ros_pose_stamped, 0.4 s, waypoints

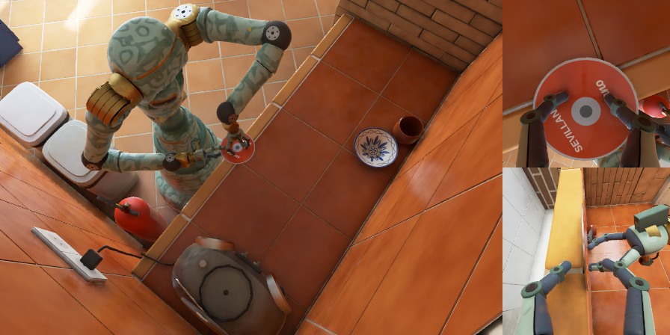R 289 -23 1, 64 77 0, 0 0 100, 31, tips 0 -21 97, 0 21 97. L 337 10 12, 32 -14 -94, -42 -91 0, 36, tips 0 24 96, 0 -23 97. Camera 648 -319 1093, -21 26 -94, 80 60 -1
right_pose: {position: {x: 0.2892, y: -0.0230, z: 0.0012}, orientation: {x: 0.242, y: 0.664, z: 0.665, w: 0.240}}
right_gripper: {position: 0.0310}
right_thumb: {thumb_x: 0.0000, thumb_y: -0.0208, thumb_z: 0.0967}
right_index: {index_x: 0.0000, index_y: 0.0211, index_z: 0.0971}
left_pose: {position: {x: 0.3375, y: 0.0097, z: 0.0121}, orientation: {x: 0.961, y: -0.213, z: 0.173, w: 0.036}}
left_gripper: {position: 0.0362}
left_thumb: {thumb_x: 0.0000, thumb_y: 0.0242, thumb_z: 0.0963}
left_index: {index_x: 0.0000, index_y: -0.0229, index_z: 0.0966}

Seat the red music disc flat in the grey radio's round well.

right_pose: {position: {x: 0.2904, y: -0.0228, z: 0.0016}, orientation: {x: 0.242, y: 0.665, z: 0.665, w: 0.240}}
right_gripper: {position: 0.0173}
right_thumb: {thumb_x: 0.0000, thumb_y: -0.0124, thumb_z: 0.0968}
right_index: {index_x: 0.0000, index_y: 0.0134, index_z: 0.0971}
left_pose: {position: {x: 0.3357, y: 0.0105, z: 0.0070}, orientation: {x: 0.962, y: -0.212, z: 0.168, w: 0.038}}
left_gripper: {position: 0.0448}
left_thumb: {thumb_x: 0.0000, thumb_y: 0.0258, thumb_z: 0.0966}
left_index: {index_x: 0.0000, index_y: -0.0299, index_z: 0.0986}
